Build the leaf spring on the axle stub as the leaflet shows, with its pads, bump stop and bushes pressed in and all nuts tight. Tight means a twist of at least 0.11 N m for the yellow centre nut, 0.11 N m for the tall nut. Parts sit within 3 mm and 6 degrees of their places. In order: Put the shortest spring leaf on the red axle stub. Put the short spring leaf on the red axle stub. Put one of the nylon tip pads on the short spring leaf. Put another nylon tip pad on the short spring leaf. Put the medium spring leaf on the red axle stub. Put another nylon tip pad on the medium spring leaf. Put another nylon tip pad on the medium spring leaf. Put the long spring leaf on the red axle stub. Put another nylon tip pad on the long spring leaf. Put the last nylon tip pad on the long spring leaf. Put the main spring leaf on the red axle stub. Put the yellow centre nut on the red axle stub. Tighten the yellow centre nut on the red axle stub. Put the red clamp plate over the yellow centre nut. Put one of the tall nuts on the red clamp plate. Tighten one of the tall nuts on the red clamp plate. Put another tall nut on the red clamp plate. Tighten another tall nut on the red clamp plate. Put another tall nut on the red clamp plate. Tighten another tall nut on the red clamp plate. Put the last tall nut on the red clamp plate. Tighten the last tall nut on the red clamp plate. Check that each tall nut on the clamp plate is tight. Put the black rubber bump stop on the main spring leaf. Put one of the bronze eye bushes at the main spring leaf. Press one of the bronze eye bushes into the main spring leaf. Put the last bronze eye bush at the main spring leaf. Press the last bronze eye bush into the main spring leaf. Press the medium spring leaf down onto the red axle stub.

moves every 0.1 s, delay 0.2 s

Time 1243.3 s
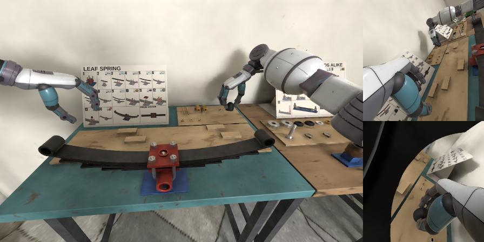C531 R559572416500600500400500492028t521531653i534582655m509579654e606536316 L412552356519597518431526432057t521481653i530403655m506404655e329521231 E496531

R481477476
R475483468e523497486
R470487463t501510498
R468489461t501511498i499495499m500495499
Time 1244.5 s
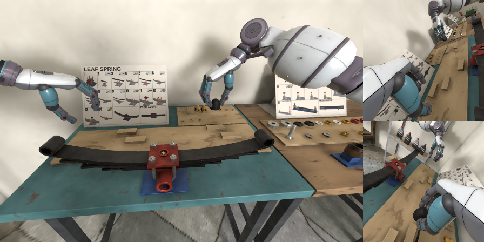C531 R528554379501600501400501492027t522532653i534582655m509579654e623533305 L412553356519596518431526432057t521481653i530403655m506404655e329521232 E496531

R469493464
R470497464e500496500
R469499463
R469501462
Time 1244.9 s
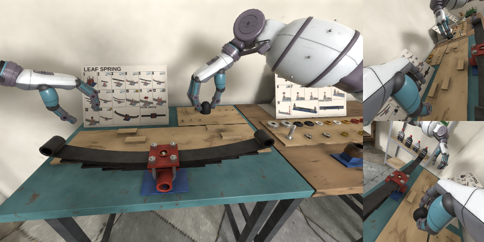C531 R516550363501600501400501492027t522532653i534582655m509579654e624530304 L412553356519596518431526432057t521481653i530403655m506404655e329521232 E496531

R469499462e495495503
R469500462
R469500463
R469502465e490494507
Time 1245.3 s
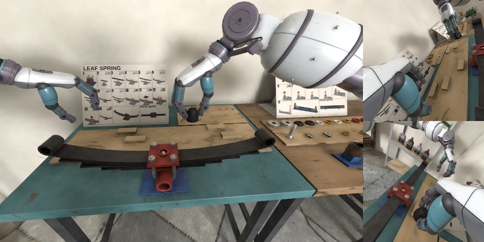C531 R503549347501600500400501492027t522532653i534582655m509579654e623528304 L412552356519597518431526432057t521481653i530403655m506404655e329521232 E496531

R470503467
R474504472
R480505477
R487511484
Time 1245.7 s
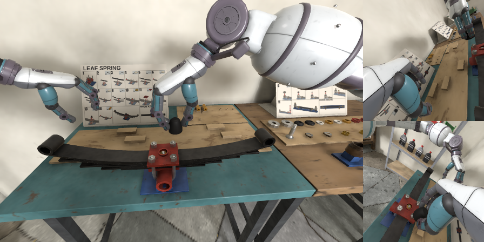C531 R490549332501600500400501492027t522532653i534582655m509579654e619524307 L412552355519597518431526432057t521481653i530403655m506404655e329521232 E496531

R492516490
R496517495e501505500
R498515499
R499510500
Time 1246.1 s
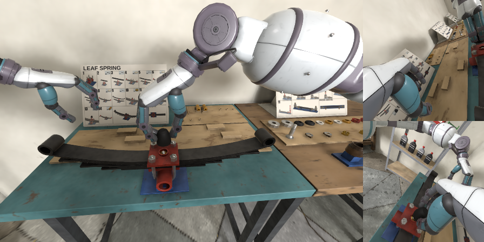C531 R483553324500600500400500492027t522532653i534582655m509579654e616525309 L412552356519597518431526432057t521481653i530403655m506404655e329521232 E496531

R500508500
hold
R500501500
hold
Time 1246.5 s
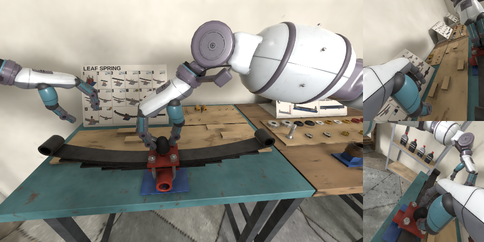C531 R482559324500600500400500492027t522532653i534582655m509579654e616527309 L412552356519597518431526432057t521481653i530403655m506404655e329521232 E496531

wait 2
R499501500
R499502500
R499503499
R499503499t502510498m499494497
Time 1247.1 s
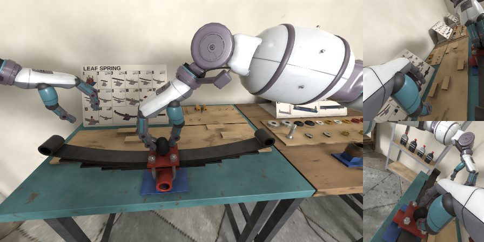C531 R482559324500600500400500492027t522532653i534582655m509579654e616528309 L412552356519597518431526432057t521481653i530403655m506404655e329521232 E496531

R500504499
R500504499
R500503500
R500502500
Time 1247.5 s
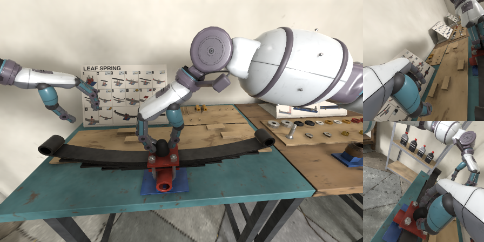C531 R482561324500600500400500492027t522532653i534582655m508578654e616528309 L412552356519597518431526432057t521481653i530403655m506404655e329521232 E496531

R500503500
R500504500
Rt500511498m500495499
hold
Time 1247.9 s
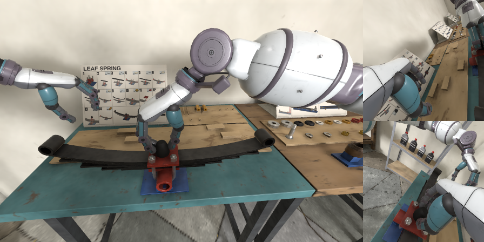C531 R482561324500600500400500492027t523532653i534582655m508578654e616529309 L412552356519596518431526432057t521481653i530403655m506404655e329521232 E496531

hold
R500502500
R501500501
R501499501
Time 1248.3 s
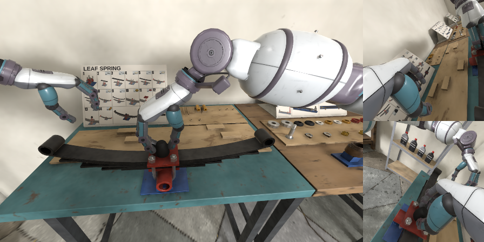C531 R482561324500600500400500492027t522533653i534582655m508578654e616529309 L412552356519596518431526432057t521481653i530403655m506404655e329521232 E496531

R501498501
R501498500
R501499500
Rt499510498i499493498m500495498
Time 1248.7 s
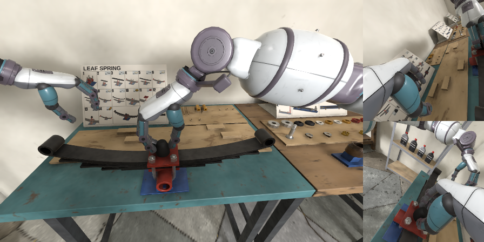C531 R482561324500600500400500492027t522533653i534582655m508578654e617529309 L412552356519597518431526432057t521481653i530403655m506404655e329521232 E496531

hold
hold
R501500501
R501500502
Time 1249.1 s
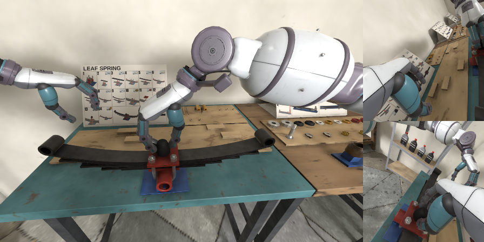C531 R482560324500600500400500492027t521532653i534582655m508578654e617529309 L412552356519597518431526432057t521481653i530403655m506404655e329521232 E496531

hold
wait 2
R500501500
hold
R500502500
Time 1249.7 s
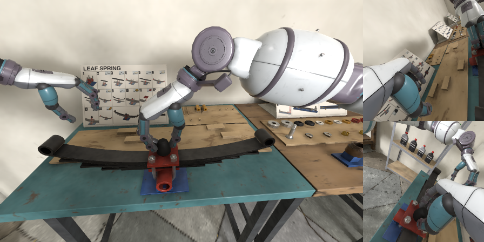C531 R483560324500600500400500492027t521532653i534582655m508578654e617529309 L412552356519597518431526432057t521481653i530403655m506404655e329521232 E496531

hold
R501502500
Rt502511498
hold
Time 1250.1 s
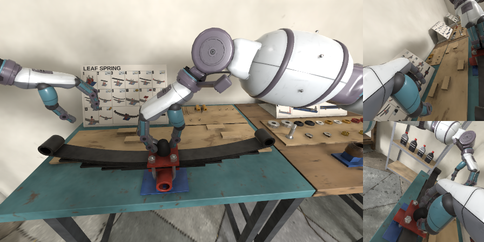C531 R483561324500600500400500492027t521532653i534581655m508578654e617529309 L412552356519597518431526432057t521481653i530403655m506404655e329521232 E496531

hold
R500501500
hold
hold
